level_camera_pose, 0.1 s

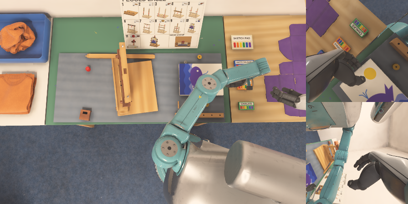R 456 721 169, -44 65 62, -88 -43 -18, 44, tips 15 17 124, 24 77 125, 6 76 125. L 394 1071 291, -74 67 0, -67 -74 0, 32, tips 15 -23 125, 24 -70 125, 7 -71 125. Base. Camera 1154, 0 98 18, 100 0 0
R614680292456565562412457482044t500500500i500500500m500500500 L599768323426567500433426500032t500500500i500500500m500500500 B500500500

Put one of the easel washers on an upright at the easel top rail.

Ri500501500m500499500 L599771322426567500433426500033i500499500m500499500
